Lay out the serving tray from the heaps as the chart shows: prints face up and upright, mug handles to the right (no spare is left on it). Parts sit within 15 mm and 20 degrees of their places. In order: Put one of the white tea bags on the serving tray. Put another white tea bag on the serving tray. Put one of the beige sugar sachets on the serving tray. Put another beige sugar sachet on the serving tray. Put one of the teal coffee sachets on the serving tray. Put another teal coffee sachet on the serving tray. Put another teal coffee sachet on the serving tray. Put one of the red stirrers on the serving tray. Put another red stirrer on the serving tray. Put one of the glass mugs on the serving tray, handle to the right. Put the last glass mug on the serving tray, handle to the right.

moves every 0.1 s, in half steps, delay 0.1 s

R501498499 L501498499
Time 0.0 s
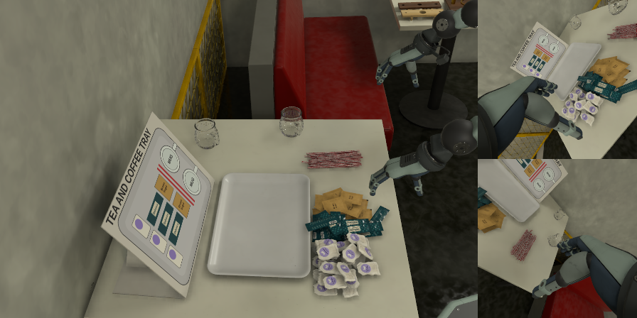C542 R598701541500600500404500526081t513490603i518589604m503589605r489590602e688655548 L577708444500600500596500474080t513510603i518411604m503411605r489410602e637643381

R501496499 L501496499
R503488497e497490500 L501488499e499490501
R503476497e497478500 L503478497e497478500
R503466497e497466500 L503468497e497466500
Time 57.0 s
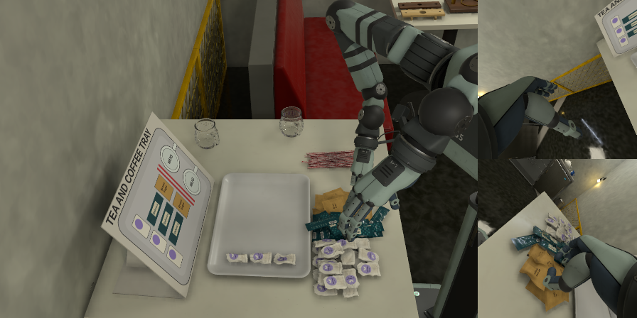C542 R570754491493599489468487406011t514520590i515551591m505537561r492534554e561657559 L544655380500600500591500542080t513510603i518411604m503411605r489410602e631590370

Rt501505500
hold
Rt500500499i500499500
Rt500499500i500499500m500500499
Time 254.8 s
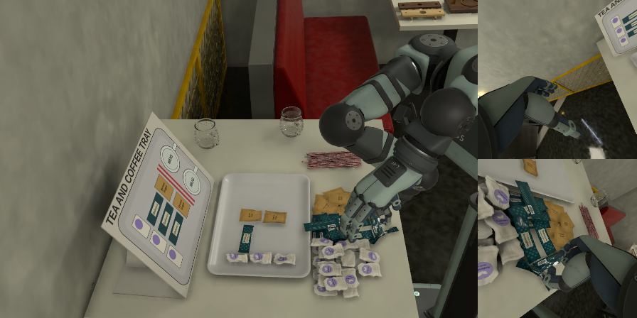C542 R575758465510598483454520587012t514522591i514557592m505536563r492534555e544662449 L545655379500600500591500542080t513510603i518411604m503411605r489410602e631590370

R449484507493466496500
R448484506492466494500e459464561
R449486504492466494500
R448488506493466496500
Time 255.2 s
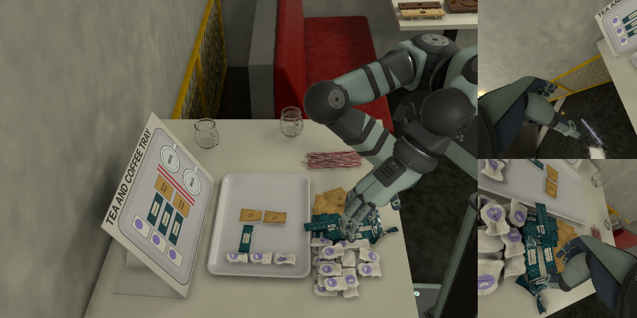C542 R564755466519596481435527571012t514522591i514557592m505536563r492534555e537654458 L545655379500600500591500542080t513510603i518411604m503411605r489410602e631590370

R450492503494464494500
R452494502496464496500
R455496502499464499500
R456500500499464499500
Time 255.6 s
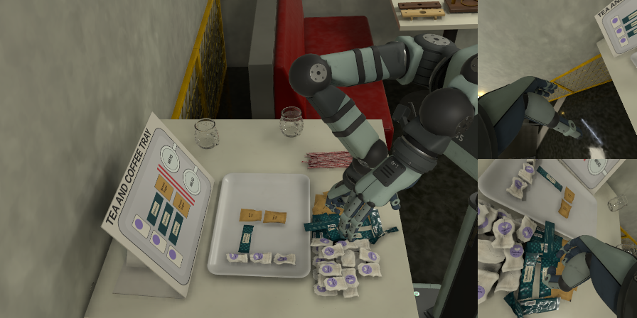C542 R553753467527595484419531550012t514522591i514557592m505536563r492534555e530647474 L544655379500600500591500542080t513510603i518411604m503411605r489410602e631590370

R456502500500464497500
R455502502500464497500
R455504499499464499500
R455504499499464499500e494496564
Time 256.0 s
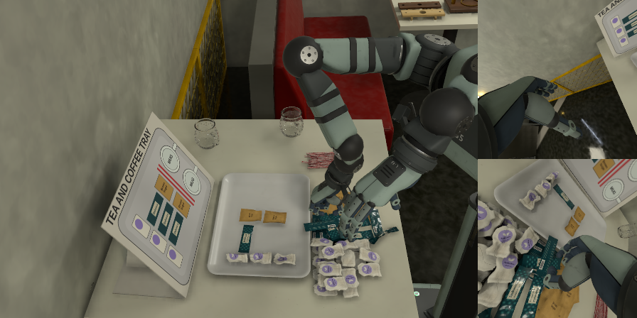C542 R543754468532594492409533527012t514522591i514557592m505536563r492534555e528644487 L544655379500600500591500542080t513510603i518411604m503411605r489410602e631590370

R458504499499464499500
R459506500499464499500
R465510501500468500500
R472512499500474500500
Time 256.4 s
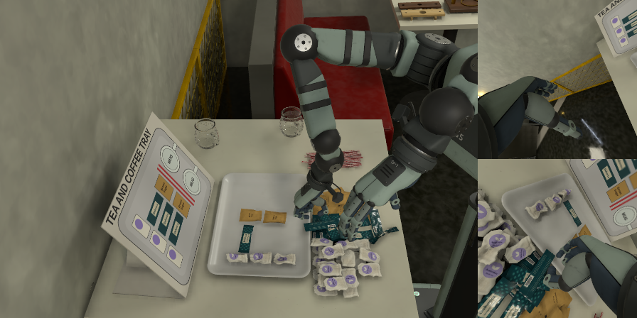C542 R533755468534594499406534502012t514522591i514557592m505536563r492534555e527643499 L544655380500600500591500542080t513510603i518411604m503411605r489410602e631590370

R482520501500484500500
R492526500500494500500
R500518500
R501506499
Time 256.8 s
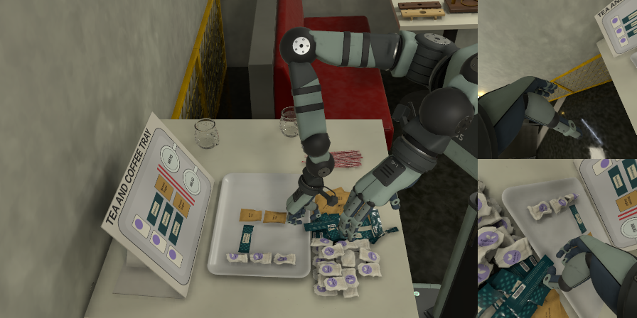C542 R529760468534594503406534493012t514522591i514557592m505536563r492534555e527646501 L544655380500600500591500542080t513510603i518411604m503411605r489410602e631590370

R503502500
hold
hold
hold
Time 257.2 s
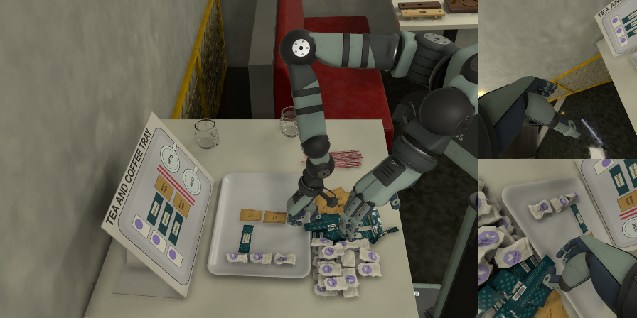C542 R529761468534594503406534493012t514522591i514557592m505536563r492534555e527647501 L544655380500600500591500542080t513510603i518411604m503411605r489410602e631590370

hold
hold
R501498499
hold
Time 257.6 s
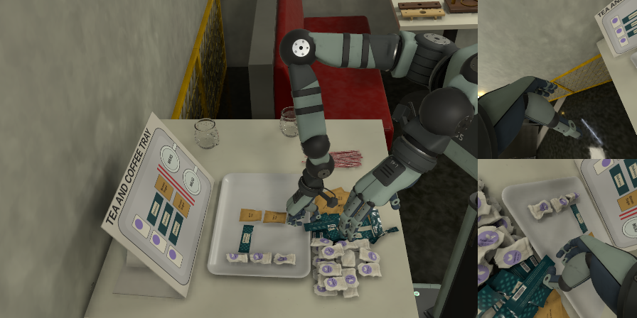C542 R529761468534594503406534493012t514522591i514557592m505536563r492534555e527647501 L544655380500600500591500542080t513510603i518411604m503411605r489410602e631590370

hold
R503498500
hold
hold
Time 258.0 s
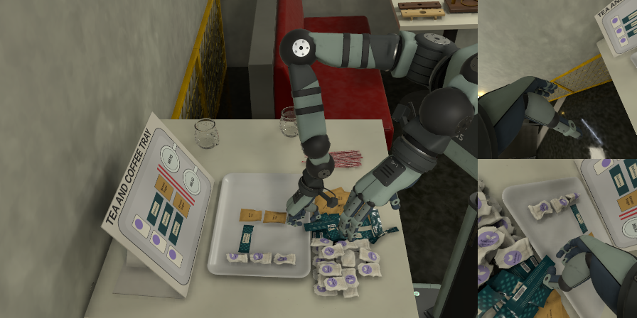C542 R529760468534594503406534493012t514522591i514557592m505536563r492534555e527647500 L544655380500600500591500542080t513510603i518411604m503411605r489410602e631590370

hold
R503510500
R503520500
R501520501
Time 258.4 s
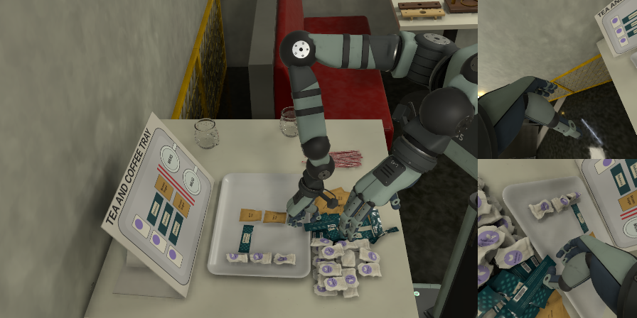C542 R530762468534594503406534493012t514522591i514557592m505536563r492534555e527647500 L544655380500600500591500542080t513510603i518411604m503411605r489410602e631590370

R501518501
R501514501
R503510500t500501500i500498500
R506504500500500503500t500500499i500499499
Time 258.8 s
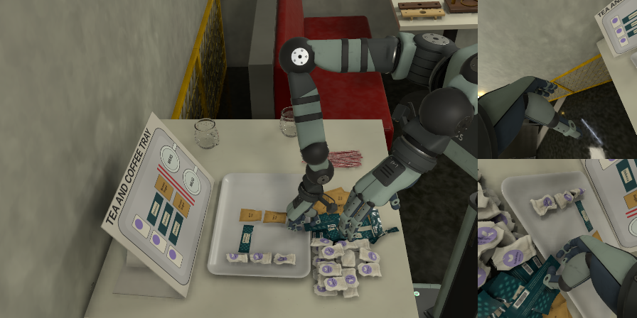C542 R529766468534594503406534493012t514522591i514557592m505536563r492534555e526651499 L544655380500600500591500542080t513510603i518411604m503411605r489410602e631590370

R507498499t501503499i501496499m500500499r500500499
R506498500498500504500t500502500i500498500m500501500r500500501
R503498500498500507500t500501500i500498500r499500500
R504496502498500513500r500500501
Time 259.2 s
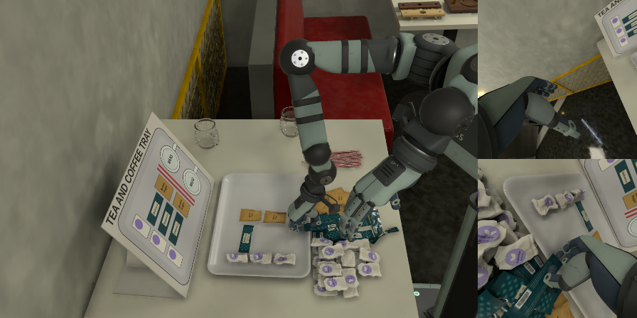C542 R530766468531595503405532493009t514524590i515554591m505537562r492534555e526652499 L544655379500600500591500542080t513510603i518411604m503411605r489410602e631590370

R506496500499500520500t500503500i500496500
R507496502498500524500t500504500
R508496500498500527500i500495500
R507496502498500524500t500503500e499526476
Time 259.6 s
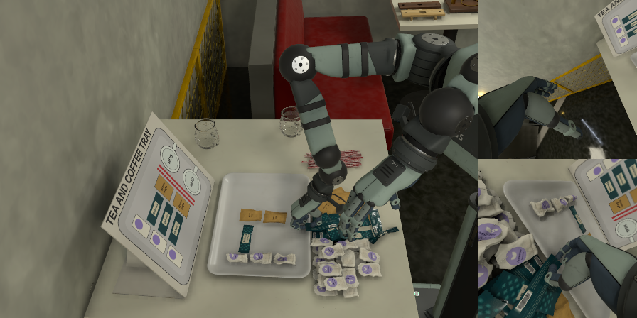C542 R530766468517599502402517492005t514527590i515551592m505537562r492534556e526653496 L544655380500600500591500542080t513510603i518411604m503411605r489410602e631590370

R507496499499500520500i500496500
R507498502500500517500t500502500i501495500
R508498500497500514500t500503500i501495500
Rt500504500i501495500
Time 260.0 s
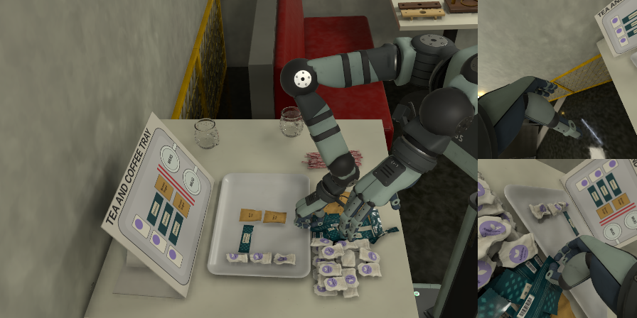C542 R531765468503600501400503492000t514529591i516547592m505537562r492534556e527659490 L544655379500600500591500542080t513510603i518411604m503411605r489410602e631591370

R503498500500500503500t500504500i500495499
Rt500504500i500495499
Rt500504500i501495499
Rt500504500
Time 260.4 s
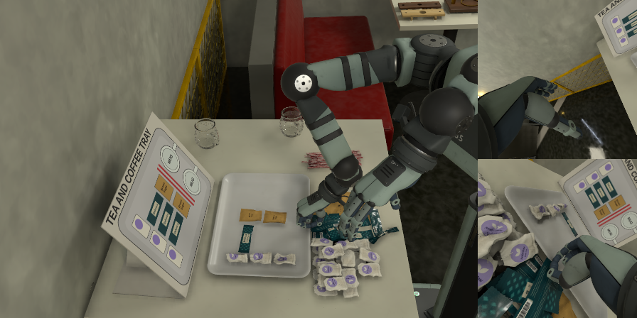C542 R531765468500600500400500492000t514533591i516542592m505537562r492534556e527661488 L544655380500600500591500542080t513510603i518411604m503411605r489410602e631591370

Rt500505499
Rt500506499m500499500
hold
Rt501507499
